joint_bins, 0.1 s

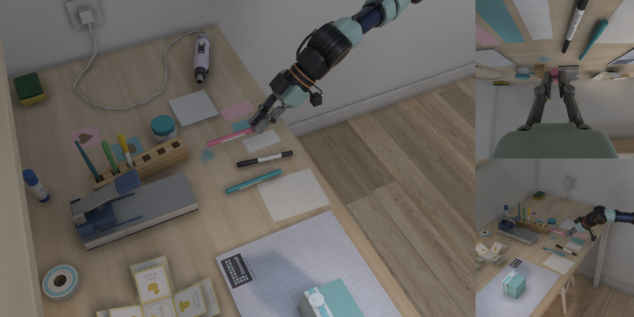R joints 4 -23 113 -19 -51 -151, 345 -83 99, 62 -30 -72, 44 90 1, 13. Torso joints 440. Base. Camera 879 314 816, -47 -40 -79, -65 76 0

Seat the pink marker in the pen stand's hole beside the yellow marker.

135 133 132 138 122 131 0 128 128 128 128
